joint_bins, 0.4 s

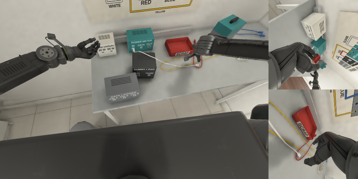R joints 102 70 -126 112 33 -67 59, 505 -419 98, -4 -50 -86, 100 -9 0, 37, tips 13 4 105, 13 71 105, 5 37 63, -8 34 55, -18 33 50. L joints 65 63 -82 106 139 -16 95, 555 126 206, 33 -89 30, -38 17 91, 24, tips 13 -21 105, 20 -58 105, 6 -58 105, -8 -34 56, -18 -33 51. Torso joints 731. Base. Head -7 64. Camera 115 -8 559, 43 -5 -90, -12 -99 0

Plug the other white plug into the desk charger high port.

97 121 139 115 111 136 142 59 128 136 128 128 123 128 128 128 128 128 128 128 128 128 128 130 129 127 129 128 128 129 78 128 128 128 128 128 128 128 128 128 128 128 128 128 128 128 126 128 128 128 128 128
